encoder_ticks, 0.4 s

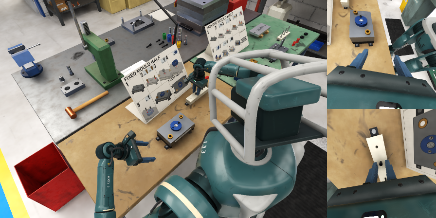R joints 63 57 -74 78 -103 81 -69, 505 -394 52, 1 0 -100, 100 -1 1, 22. L joints 27 41 -30 111 -82 88 -62, 357 104 140, -25 -73 -64, -94 33 0, 73. Torso joints 465. Base. Camera -10 322 948, 48 -41 -77, -68 -73 -3
2769,2692,1211,2933,876,2967,1260,22,2359,2512,1703,3310,1111,3052,1338,73,465,0,0,2048

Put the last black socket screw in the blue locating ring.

2768,2694,1211,2936,875,2966,1262,7,2359,2512,1703,3310,1111,3052,1338,73,465,0,0,2048
